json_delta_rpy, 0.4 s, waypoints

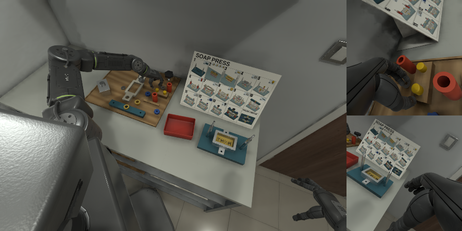R 542 -187 251, -10 26 -96, 72 68 12, 81, tips 13 -10 103, 18 89 104, 3 90 105, -11 90 102, -24 88 86. L 433 557 67, 0 -1 -100, -100 9 0, 29, tips 13 -18 104, 20 -60 105, 5 -60 105, -8 -34 56, -18 -33 50. Base. Camera 187 -57 753, 29 47 -83, 88 -47 4

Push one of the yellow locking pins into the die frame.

{"right": {"position": {"x": -0.2, "y": 0.0, "z": 0.1}, "rotation": {"roll": 0.1, "pitch": 0.0, "yaw": 0.0}, "thumb": {"thumb_x": -0.1, "thumb_y": 0.1, "thumb_z": 0.0}}, "left": {"position": {"x": -0.6, "y": -9.9, "z": -12.5}, "rotation": {"roll": 0.4, "pitch": 0.2, "yaw": 0.5}, "thumb": {"thumb_x": 0.1, "thumb_y": 0.2, "thumb_z": 0.0}, "index": {"index_x": 0.1, "index_y": -0.2, "index_z": 0.0}, "middle": {"middle_x": 0.0, "middle_y": -0.2, "middle_z": 0.1}, "ring": {"ring_x": 0.0, "ring_y": 0.0, "ring_z": 0.3}, "little": {"little_x": 0.2, "little_y": 0.0, "little_z": 0.1}}, "base": {"forward": 0.1, "left": -0.2, "turn_left": 0.0}}
